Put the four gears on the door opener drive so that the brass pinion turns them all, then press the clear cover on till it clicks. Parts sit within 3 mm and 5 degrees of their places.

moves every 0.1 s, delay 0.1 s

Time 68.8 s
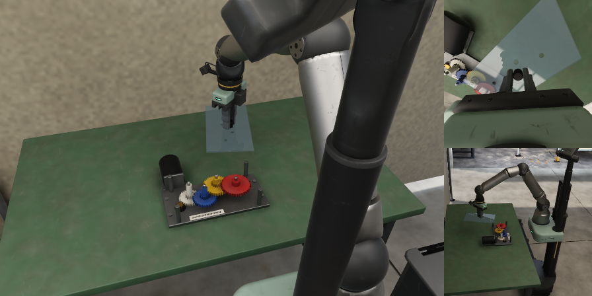C539 R503656477499600500557500582021e539562403

R494499476500518500500
R494499476500518500500
R494500478500518500500
R495500478499518500500
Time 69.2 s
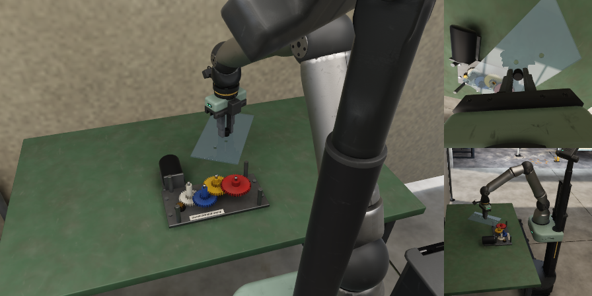C539 R500656466500600501578500562021e538558395

R496499478499517500500
R496499479500517500500
R496499479500517500500
R496499480500516500500
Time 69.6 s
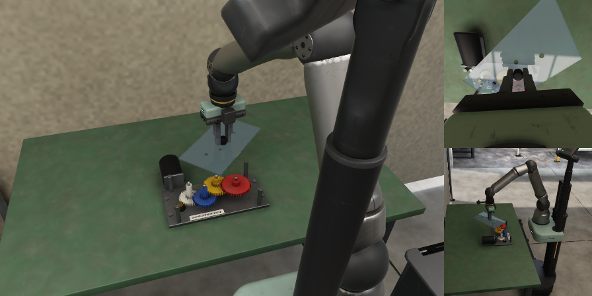C539 R498656457500600500592500539021e538555389

R495499480500516500500
R495500481499516500500
R495500481499515500500
R495499481500515500500
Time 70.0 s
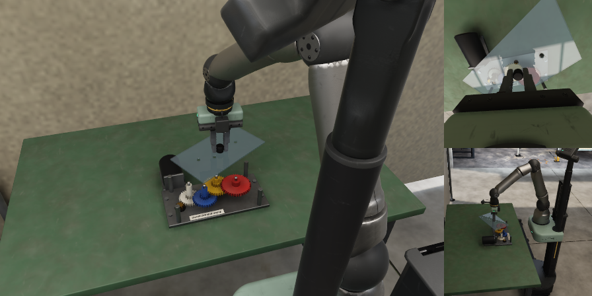C539 R496656448500600500599500515021e538553383

R495499481500514500500
R496500482500513500500
R496501483500513500500
R496501484500513500500
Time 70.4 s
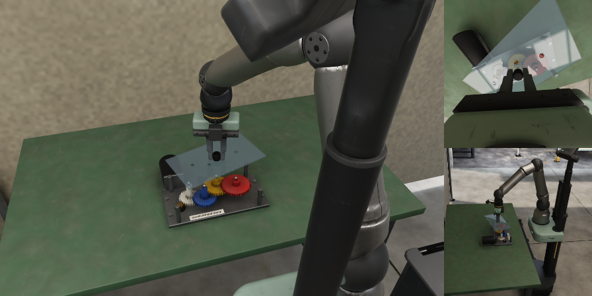C539 R494657440500600500600500493021e539551377

R497502486500512500500
R498504488500511500500
R498506490500510500500
R497507492500509500500
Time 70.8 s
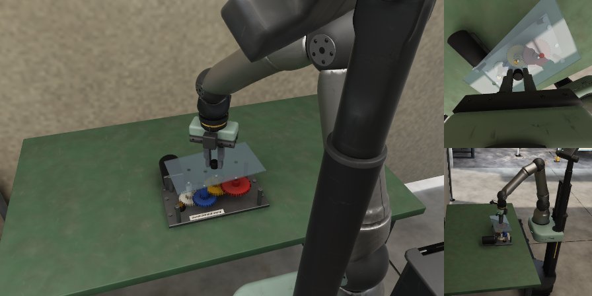C539 R493658434500600500597500474021e539550374

R498509495499506500500
R499510497
R500508499500501501500
R500506499
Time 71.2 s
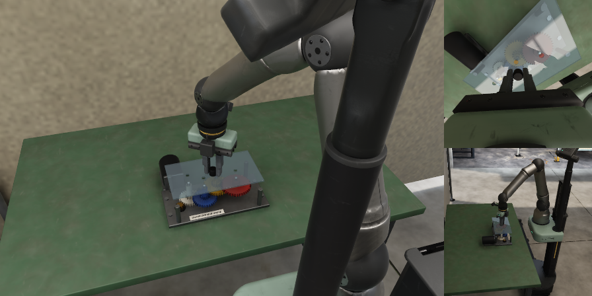C539 R492663431500600500594500467021e538551375

R500504500
hold
hold
hold
R501500500500500499500
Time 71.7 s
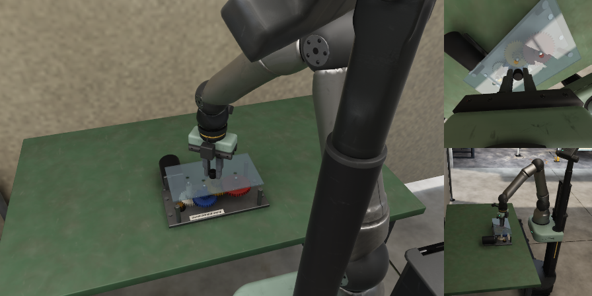C539 R492664431499600500594501467021e538551376

R502501499
R502502499501499499500
R501502500
R500503500500500500500
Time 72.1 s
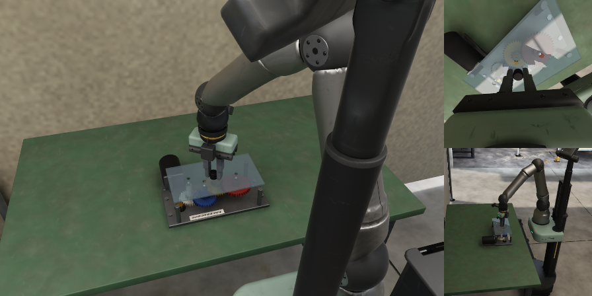C539 R492664431501600501595500468021e537551375

R500503500
R500502500
R500502500
R500503501
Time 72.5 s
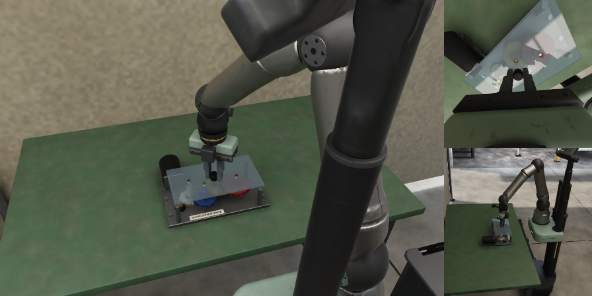C539 R492666431501600501595500468021e537551376

R500502500
R500502500
R500502500
R500503500
